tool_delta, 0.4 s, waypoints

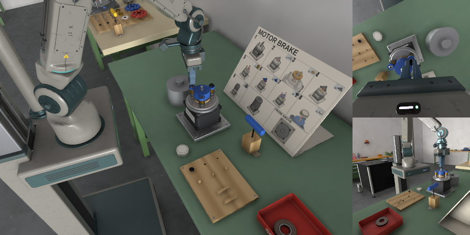R 12 545 747, -1 100 1, -17 -1 99, 8. Base. Camera 737, -6 70 72, 100 8 0

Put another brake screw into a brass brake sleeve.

R500500510500500500492 B500500500
